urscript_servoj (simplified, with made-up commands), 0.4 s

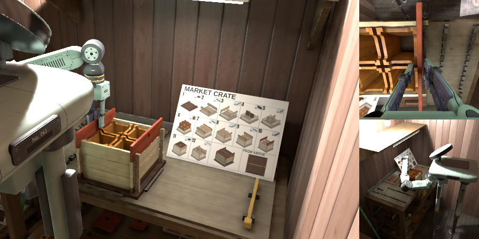R joints -63 107 53 123 53 109 118, 533 -22 197, 0 0 -100, 17 99 0, 24. Torso joints 603. Base. Camera -379 -470 663, 90 15 -41, 19 -98 6
servoj([-1.0999, 1.8733, 0.9261, 2.1514, 0.9333, 1.8949, 2.0524])
rq_move(204)
set_torso([0.603])
set_base([0.000, 0.000, 0.0000])

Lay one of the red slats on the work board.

servoj([-1.1032, 1.8733, 0.9269, 2.1498, 0.9343, 1.8952, 2.0487])
rq_move(225)
